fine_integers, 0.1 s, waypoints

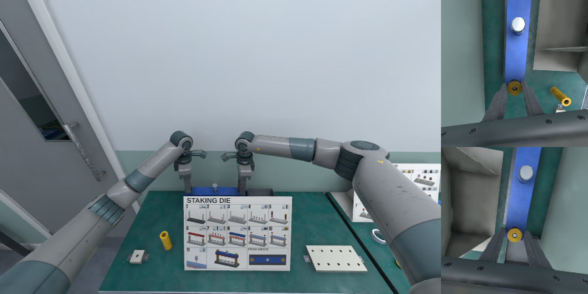R 653 -105 979, 0 0 -100, 100 0 0, 46. L 658 150 981, -1 1 -100, -98 -18 0, 34. Base. Camera 146 -1 1549, 84 -1 -55, -1 -100 0
65302,-10511,97913,22238,22146,-25,4591,65810,15047,98058,-24100,20071,177,3353,0,0,0

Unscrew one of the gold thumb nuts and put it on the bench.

65288,-10514,97916,22214,22236,114,4591,65809,15047,98059,-24003,20130,123,5153,62,15,1
